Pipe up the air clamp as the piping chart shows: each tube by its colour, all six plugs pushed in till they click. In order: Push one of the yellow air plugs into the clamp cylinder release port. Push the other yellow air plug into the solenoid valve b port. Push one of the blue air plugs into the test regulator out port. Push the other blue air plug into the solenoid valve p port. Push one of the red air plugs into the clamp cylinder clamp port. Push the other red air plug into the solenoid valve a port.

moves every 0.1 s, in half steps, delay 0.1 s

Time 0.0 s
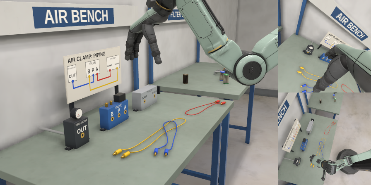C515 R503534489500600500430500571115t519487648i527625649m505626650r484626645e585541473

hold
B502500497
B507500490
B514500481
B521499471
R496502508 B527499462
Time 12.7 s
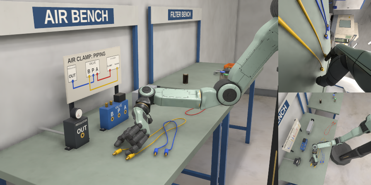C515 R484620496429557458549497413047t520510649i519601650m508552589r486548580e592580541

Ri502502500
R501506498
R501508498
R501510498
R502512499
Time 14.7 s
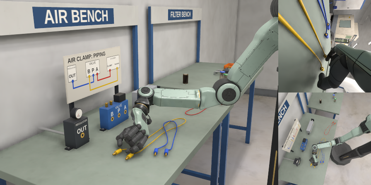C515 R483621495429557458550498413032t522521632i521592634m508552589r486548580e591580541

R488506490501500498500t501504498i501496498
R488508490i501496499
R488508490498498499500t500502500i501495500
R490510491i501495500
R490510491t500503500i501495501
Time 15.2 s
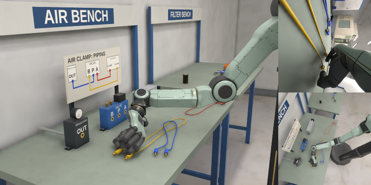C515 R480622492430557457550496414023t522526629i523584630m508552589r486548580e587577540

R492512492t500504500i500496501
R494512492t500504500i500496501
R497512495502502499500t500504500i500495500
R498512493t500504500i501495500
R498514493502500501500t500504499i501495500
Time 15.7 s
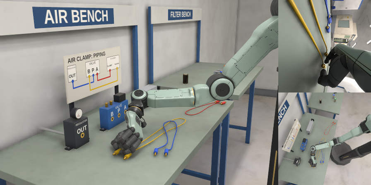C515 R478623491431558457550495414013t522531629i524575630m508552589r486548580e584574540

Rt500504500i500496501
Rt500504500i500496501
Rt500504500i501496500
Rt500500499i500500499
Rt500503498i500497498m500500499r500500499
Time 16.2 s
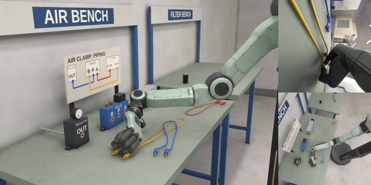C515 R477623491431558456550494414004t522537629i524568631m508552589r486548580e583574540

Rt501507497i501494497m500500496r500500496
Rt501509496i502492496
Rt501507497m500500496r500500496
Rt501509497i502491496m500500496r500500497
Ri502490496m500500496r500501497
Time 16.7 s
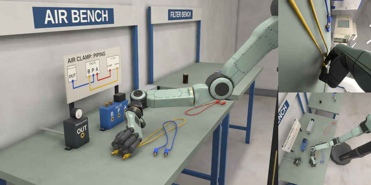C515 R477623490431558456550494414002t523539627i525568630m508553584r486548575e583574540

Rm500500496r500501497
R504510501m500500496r500501497
R508492515501504502500
R518474534501508502500t501510496i502489494m500501497r500501497
R525462561501512502500
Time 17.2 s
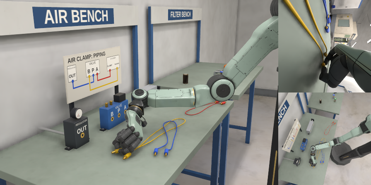C515 R478621493430558458548495413001t523539628i525567631m508553578r486550570e585575540

R531462581501516502500t500509497m500501498r500501498
R537472591499518502500t501510497r500501499
R536480593499520502500t501510496i502489494r500501499
R534484595500520500500
R536486595500520500500
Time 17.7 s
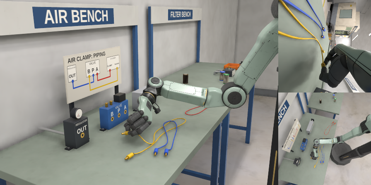C515 R487613517423557471533496406002t523540629i525567631m508554576r486552568e601585546

R538488596499520502500
R537488598499520502500
R535490597500520500500
R536490595500520500500
R536492595500520500500
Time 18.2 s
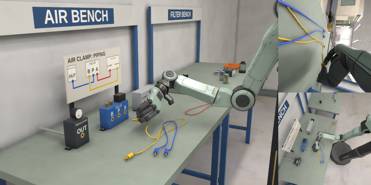C515 R497609544419557485515496401002t523540629i526567631m508554576r486552567e614590552

R535492597500520500500
R535494597500520500500
R535492597500520500500
R535494597500520500500
R535494597502520501500
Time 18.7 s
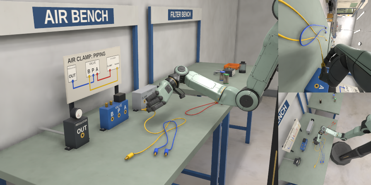C515 R507607571417556500496495400002t523540629i526567631m508554576r486552567e622592556

R533494596502520501500
R533494596500522500500
R533494596500522500500
R535494597502520501500
R535494599502520501500
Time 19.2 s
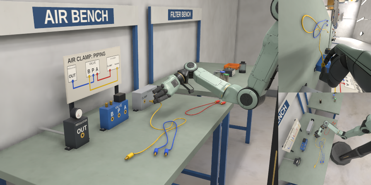C515 R517605599418556516477495403002t523540629i526567631m508554576r486552567e626592560

R533496598500520500500
R532498596501520498500t501510496i501488492
R530496595502522499500
R528498595502520501500
R523500587500518500500
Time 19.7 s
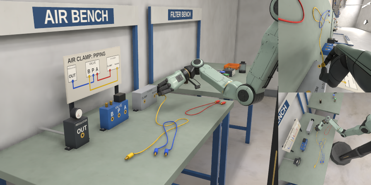C515 R526604626423555531460495409002t523539629i524567631m508554576r486552567e627590568

R514504568500514500500
R504506547502510501500
R500502523
R500500506501502498500t501508497i502490494
R500500500501502498500t501505499i502493496
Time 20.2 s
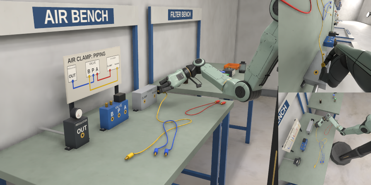C515 R529605641426555538452495412002t523539629i525567631m508554576r486552567e627588575

Rt500504499i501494496
hold
hold
R495512505
R487526511499500498500
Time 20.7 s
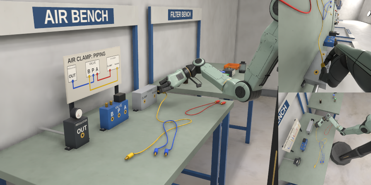C515 R529605641426555539451496413002t523539629i525566631m508554576r486552567e627588575

R484532512
R487528511499500498500t500506497i501494496
R490520507t500505498i501494497
R492510506i501495497
R493504504
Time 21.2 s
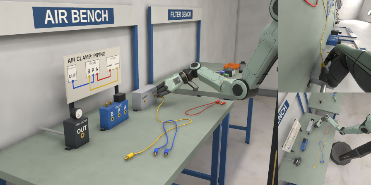C515 R525612644427557538451496413002t523539629i525566631m508554576r486552567e624586577

R493502504
R495500503
R495500503
R493500502
R493500504
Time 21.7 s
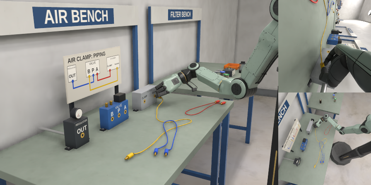C515 R524613645427557538451496413001t523539629i525565630m508554576r486552567e623586579

Rt500507497i501494497
R495500503i501493497
Rt501509496i502492496
Rt501510496i502491496
Rt501512495i502490495
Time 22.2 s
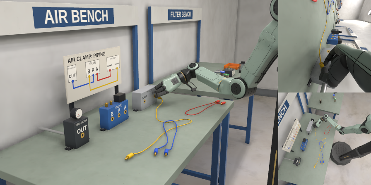C515 R523613645427557538451496413001t523539629i525565630m508554576r486552567e623585579

R502498499
R505498495
R505500495t501511495
Rt501507497i501493496
Rt500505497i500494496
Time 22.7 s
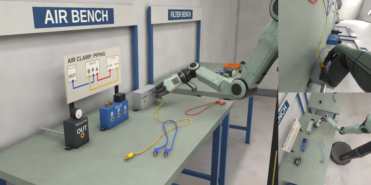C515 R524613644427557538451496413001t523540630i526565631m508554576r486552567e623586578

hold
Rt501505497i501495497
hold
R500498500496500493500
R499496502490498483500
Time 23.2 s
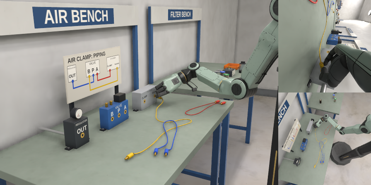C515 R524613644428558538451496413001t523539629i525565631m508554576r486552567e623586578

R497496503490496483500t500506497
R497498503494498490500
R495498503
R495498503
R495500503
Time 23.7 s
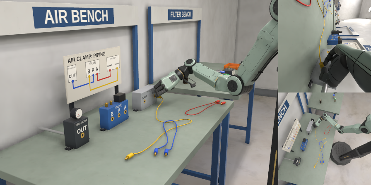C515 R523612645433566533452496412001t523539629i525565631m508554576r486552567e620583583

R493500504
R493500504
Rt501507498i501494497
Rt501508497i501493496
Ri501492496
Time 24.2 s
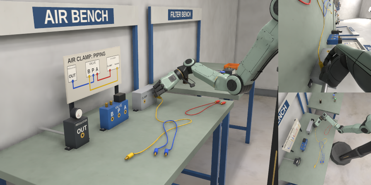C515 R522612645433567533452496412001t523540629i526565631m508554576r486552567e619582584

Rt501510496i501491495
R495498503t501514493i502487492
R491496504t502517491i503484490
R488496505t502518491i503483489
R488500505t501514494i502488494
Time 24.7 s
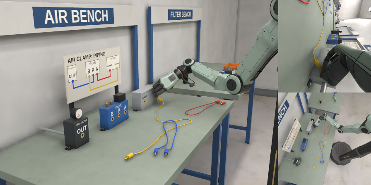C515 R521612646433566533452496412000t524546626i527559627m508554576r486552567e618582584

R493500504t501514494i502489494
R495500503t501515493
Rt502516492i503488492
hold
R500500500500502500500t501515493i502489493
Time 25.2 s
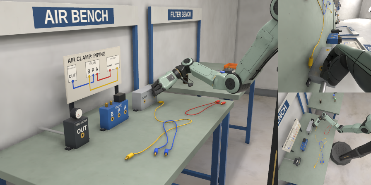C515 R520612646433566533452495412000t523547628i526559629m508554576r486552567e617581585

R502500499499510498500t501506496i501498496m500499503r500498503
R505498497499520498500t500493500i499512500m500499505r500498507
R508496494499528498500t499486501i498516501m500499509r500498507
R508496494497534497500i497517503r500499506
R508496494497534497500m499500507r500499507
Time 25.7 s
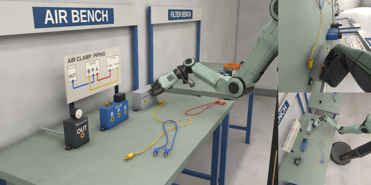C515 R521611646441568543438495422006t522538628i525573630m508552583r486549574e620584580

R508494492497534497500m499500505
R510494493497536497500i500501500r500500503
R510496493497536497500i500499500
R510496494497534497500
R508494494498534499500
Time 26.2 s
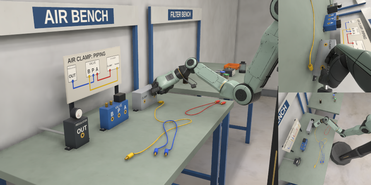C515 R525610645461572557415495448014t522533629i523580631m507552589r486548580e624590568

R508494494498534499500
R508496494496530499500
R505496495496524499500t501501500
R505496497498516499500
R502500499500508500500
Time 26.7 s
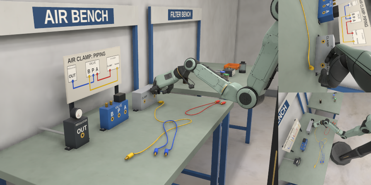C515 R527609644478574563404494473013t522534629i523579631m507552589r486548580e626592562

hold
hold
R501506502504492501500
R501514504508484502500
R502520507511480505500
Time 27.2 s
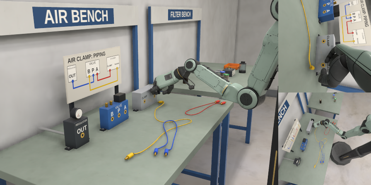C515 R528610644477573564404495471013t523534629i523579631m507552589r486548580e626592561

R502522509513476506500
R501522511515472506500
R500524508514472508500
R502522509512476508500
R502520509511478505500
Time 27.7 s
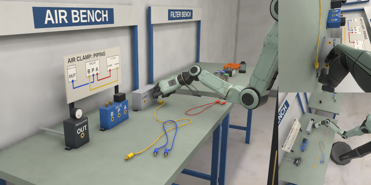C515 R527616646457562565414494449013t523534629i523579631m507552589r486548580e629593562

R500522506507484504500
R501526504505490504500
R499526502504494501500
R500524500
R502516501
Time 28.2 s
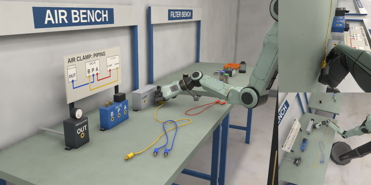C515 R527622648448557563421495439013t523534629i523579631m507552589r486548580e630592564

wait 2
Rt500499500
Rt500501500i500498499
Rt500504500i500495500
hold
Ri500496500
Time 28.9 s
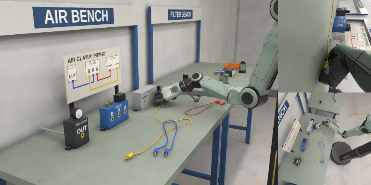C515 R527623648448557563421495439009t522537628i523576631m507552589r486548580e630592563

Ri500495500
Rt500501500
Rt500502500i500495500
Rt500503500i501494499
Rt500499500i501494499
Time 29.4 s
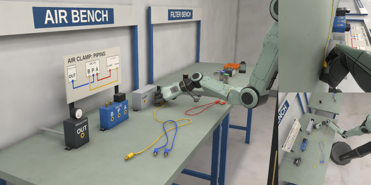C515 R527623648448557563421495439003t522539629i524571631m507552589r486548580e630592563

Rt501501499i501497498r500500499
Rt501506497i501495496m501500497r500500497
Rt501510496i501492495m501500496r500500496
R500498500500498500500t501510496m500500496r500500496
R506478493500492500500t501507498i501494498m500500496r500500496
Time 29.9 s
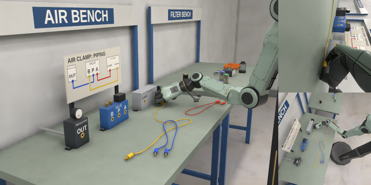C515 R527623648448557563421495439001t522540628i524568630m508552586r486548577e630592563

R513458489500484500500t501504499i501496499m500500496r500500497
R514460487498476499500i501495498m500500496r500501497
R510468486496468499500t500505498i501494497m500500496r500501497
R500460492496466499500t500506497i501493496m500500496r500501497
R490448497498468501500t501507497i502492496m500500497r500501497
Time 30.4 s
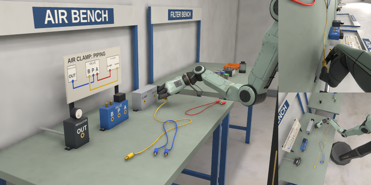C515 R529614644436558550436495424001t522541628i524569631m508552579r486549571e629591568

R490458499500474500500t501508496i502491495m500501497r500501497
R494474498502480499500t501509496i502490495r500501498
R498488499502490501500t501508497i501492496m500501499r500502498
R500496500t500504498i500495497m500501499
Rt501503499i500496498
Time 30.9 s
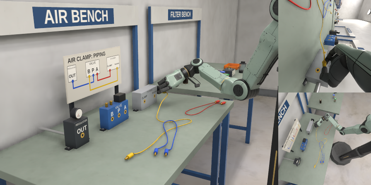C515 R527606643428557538450495413001t522541628i525569631m508554576r486552567e625587577

hold
hold
R498510501500498500500
R495526505499496498500
R492532508
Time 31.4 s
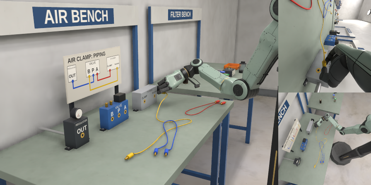C515 R527608643427558538451495413002t523540628i524569631m508554575r486552567e625587577

R492528506501498498500
R495520505
R493512504
R493506504
R495502505
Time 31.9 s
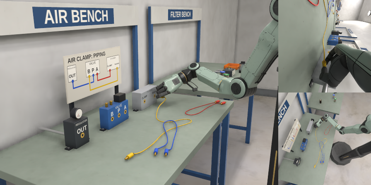C515 R525614645427558536452496412002t523540628i524569631m508554575r486552567e623585580

R495500503
R493500502
R493500502
R495500503
R497500503
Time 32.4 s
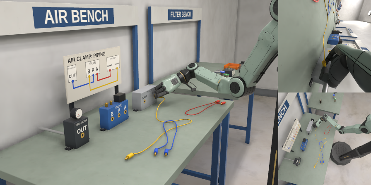C515 R523614646428558536452496412002t523540628i524569631m508554575r486552567e622584581

hold
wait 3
R502500499
hold
hold
hold
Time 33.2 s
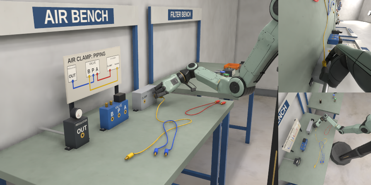C515 R523614646428558537452496412002t523540628i524569631m508554575r486552567e622584581

R500500500498500499500
R498500499
R496498499
R496498501
R495500503
R495500505
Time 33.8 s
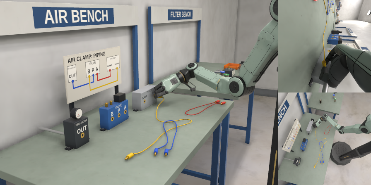C515 R522614646428559536452495412002t523540628i524569631m508554575r486552567e621584581

R493498504
R493498504
R495500503
Rt499505498i501495497
Rt499506498i501494497
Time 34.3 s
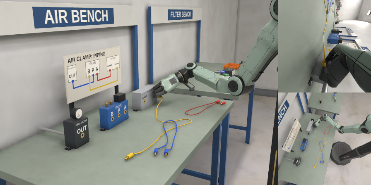C515 R521614647428559536452495412002t523540628i524569631m508554575r486552567e620583583

Rt500507497i502493496
Rt501510496i502491495m500500501r500499501
R496502501t502515493i503486492
R495502503t501515493i502485492
R493500504
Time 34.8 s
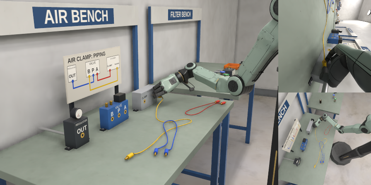C515 R521614647428559536452495412001t523541627i527568630m508554576r486551568e620583583

R491502502t502515494
R489504501
R489504503
Rt506513496i493487491
hold
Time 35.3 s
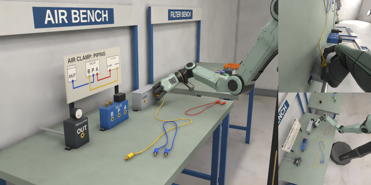C515 R520614648427558536452495412000t520543625i535565630m508554576r486551568e620582584

hold
hold
Rt504515493i503485491r500501500
hold
Rt502510496i501490495
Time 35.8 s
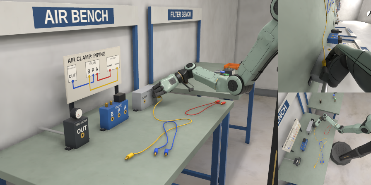C515 R520614647427558536453495412001t523541627i525568631m508554576r486551567e620582583

R493502504t500502499i499497498r500499500
R495502503t500499500i499500500
R498502501
R502502501t500499500i499500500
R509504496i499501499
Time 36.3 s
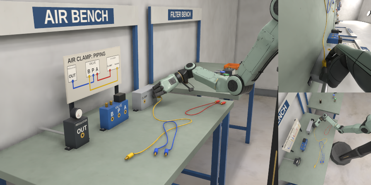C515 R520614647427558536453495412003t523539628i525569631m508554576r486550567e620583583

R519504491t500497500i499503499
R527504487
R529502485
R525504486t500501500
R517504490t500502500m500500501r500500501
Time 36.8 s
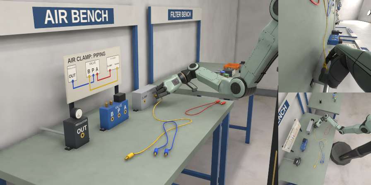C515 R525615645428559536452495412008t523536628i524572631m508554576r486550567e623585579

R510502494i500502500m500499506r501499506
Rt500501501m500498509r501498509
Rm500498509r500498509
Rm500500506r500499506
Rt499502500i500497500m500500505r500500504
